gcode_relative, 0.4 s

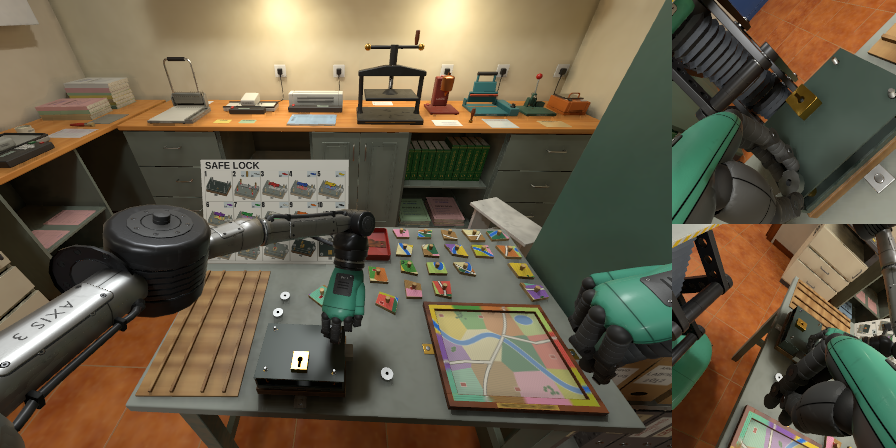R 296 -261 1082, 0 0 -100, -2 100 0, 0, tips 15 59 118, 24 48 125, 5 40 120, -10 42 60, -21 41 54. L 446 49 878, 0 -1 -100, 99 -12 0, 17, tips 14 -29 125, 24 -61 126, 6 -61 125, -10 -43 56, -22 -42 51. Base. Head 6 34. Camera 111 9 1396, 80 9 -60, 11 -99 -1

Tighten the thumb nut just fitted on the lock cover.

T2 G91 G1 X0.2 Y-1.2 Z0.1 A0.1 B-0.3 C-24.8 S1.5
T2 M100 (thumb) 0.6 -1.0 -0.9
